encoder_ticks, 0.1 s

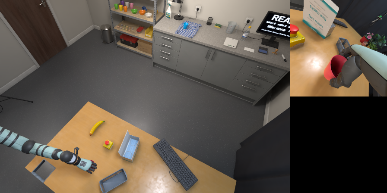R joints -16 29 74 0 -66 0, 623 196 117, 0 0 -100, 96 28 0, 66, tips 15 6 124, 24 87 125, 5 88 125, -14 82 122, -35 82 110. Torso joints 401. Base. Camera 1153 162 1442, -30 51 -80, 86 50 0
1865,2380,2890,2047,1294,2048,66,15,6,124,24,87,125,5,88,125,-14,82,122,-35,82,110,401,0,0,2048

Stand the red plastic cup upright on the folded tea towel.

1863,2395,2953,2048,1214,2047,51,15,11,124,24,84,125,5,85,125,-14,82,122,-35,83,110,401,0,0,2048
